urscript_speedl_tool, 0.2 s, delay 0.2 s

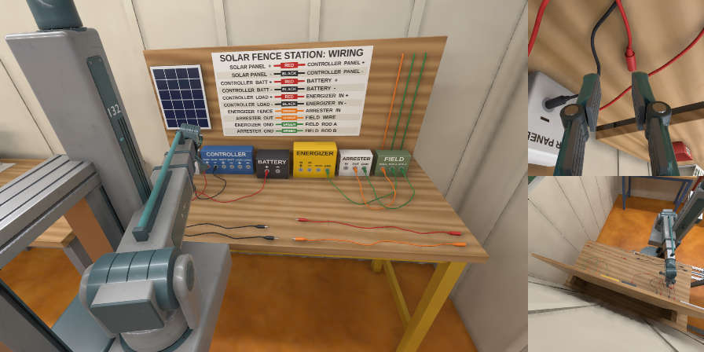R -367 587 944, -30 93 22, -57 1 -82, 28. Base. Camera 673, -3 54 84, 100 5 0

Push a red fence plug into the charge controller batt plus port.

speedl(in_tool([-0.001, -0.001, 0.008, 0.00, 0.00, 0.00]), a=5)
rq_move(182)
set_base([0.000, 0.000, 0.00])
